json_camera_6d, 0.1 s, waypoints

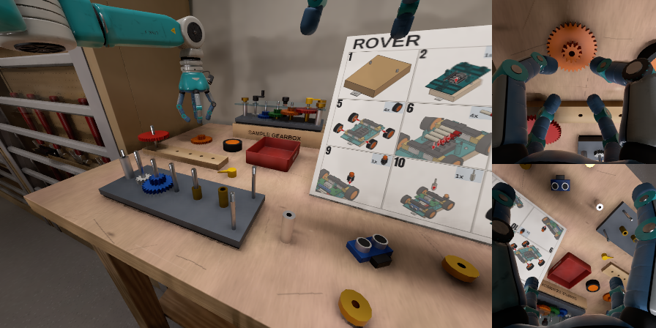R 120 -112 123, 0 89 45, -85 -24 47, 126, tips 0 -73 123, 72 0 123, 0 72 123, -72 0 123. L -152 -147 555, 0 89 45, 93 -17 33, 46, tips 0 30 123, 30 0 123, 0 -30 123, -29 0 123. Base. Head 32 27. Camera 203, 0 -89 -45
{"right": {"position": [0.120, -0.112, 0.123], "rotation": [-0.528, 0.385, -0.757, -0.849, -0.235, 0.473], "gripper": 0.126, "thumb": [0.000, -0.073, 0.123], "index": [0.072, 0.000, 0.123], "middle": [0.000, 0.072, 0.123], "ring": [-0.072, 0.000, 0.123]}, "left": {"position": [-0.152, -0.147, 0.555], "rotation": [-0.370, -0.416, 0.830, 0.929, -0.169, 0.330], "gripper": 0.046, "thumb": [0.000, 0.030, 0.123], "index": [0.030, 0.000, 0.123], "middle": [0.000, -0.030, 0.123], "ring": [-0.029, 0.000, 0.123]}, "base": [0.000, 0.000, 0.000], "head": [0.559, 0.470]}

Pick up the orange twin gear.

{"right": {"position": [0.120, -0.111, 0.123], "rotation": [-0.530, 0.386, -0.755, -0.848, -0.236, 0.475], "gripper": 0.126, "thumb": [0.000, -0.073, 0.123], "index": [0.072, 0.000, 0.123], "middle": [0.000, 0.072, 0.123], "ring": [-0.072, 0.000, 0.123]}, "left": {"position": [-0.151, -0.140, 0.567], "rotation": [-0.371, -0.419, 0.829, 0.929, -0.170, 0.329], "gripper": 0.046, "thumb": [0.000, 0.030, 0.123], "index": [0.030, 0.000, 0.123], "middle": [0.000, -0.030, 0.123], "ring": [-0.029, 0.000, 0.123]}, "base": [0.001, 0.000, 0.001], "head": [0.560, 0.480]}
